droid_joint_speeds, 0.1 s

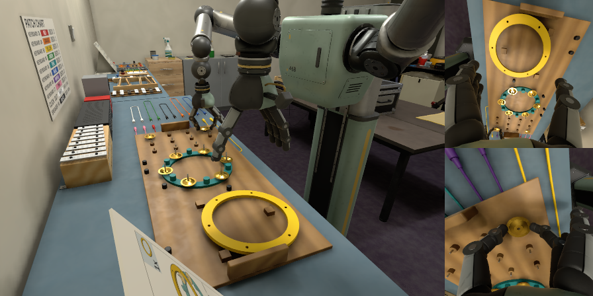R joints 119 55 -129 131 -68 5 4, 391 -267 850, -3 1 -100, -93 38 3, 37, tips 0 -29 145, 23 89 140, 0 26 147, -23 85 142. L joints 136 43 -128 107 -77 29 -34, 510 279 1013, 0 0 -100, 100 0 0, 126, tips 0 76 145, 23 -74 147, 0 -74 147, -23 -74 147. Torso joints 659. Base. Camera 769 685 1239, -39 -81 -43, -90 44 0

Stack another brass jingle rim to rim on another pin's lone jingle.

[0.06, 0.03, 0.02, 0.01, -0.05, 0.06, -0.01, 0.82, 0.000, 0.000, 0.000, 0.000, 0.000, 0.000, 0.000, 0.000, 0.000, 0.000, 0.000, 0.000, 0.00, 0.00, 0.00, 0.00, 0.00, 0.00, 0.00, 0.00, 0.000, 0.000, 0.000, 0.000, 0.000, 0.000, 0.000, 0.000, 0.000, 0.000, 0.000, 0.000, 0.000, 0.000, 0.000, 0.00]
